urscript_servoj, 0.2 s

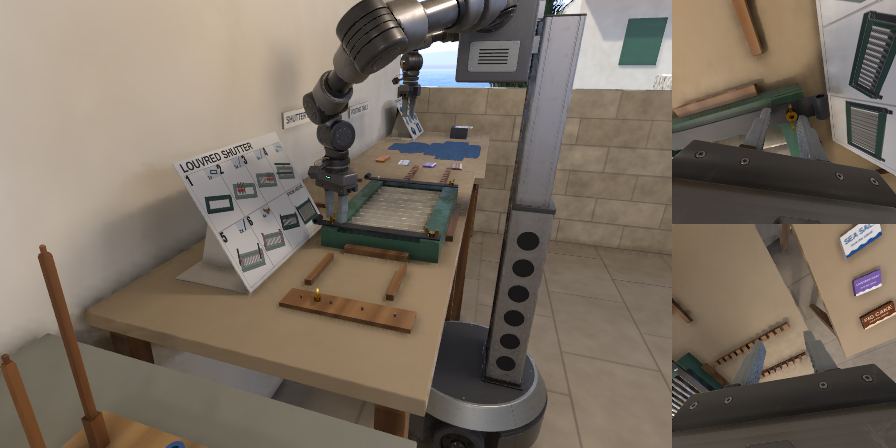R joints 96 75 -111 120 -76 -6 -29, 372 -472 240, 0 0 -100, -29 -96 0, 54. L joints 65 63 -104 106 -57 -20 10, 375 427 80, 0 0 -100, 87 -49 0, 37. Torso joints 945. Base. Camera 31 1357 446, 32 -87 -37, -94 -35 0
servoj([1.6771, 1.3086, -1.9307, 2.0981, -1.3288, -0.1050, -0.5040]) # right
rq_move(130) # right
servoj([1.1382, 1.0933, -1.8173, 1.8532, -1.0008, -0.3513, 0.1697]) # left
rq_move(169) # left
set_torso([0.945])
set_base([0.000, 0.000, 0.0000])

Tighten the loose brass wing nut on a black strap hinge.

servoj([1.6773, 1.3098, -1.9305, 2.0996, -1.3289, -0.1055, -0.5038]) # right
servoj([1.1122, 1.1214, -1.8155, 1.9261, -0.9967, -0.3977, 0.2583]) # left
set_base([0.000, 0.000, 0.0003])
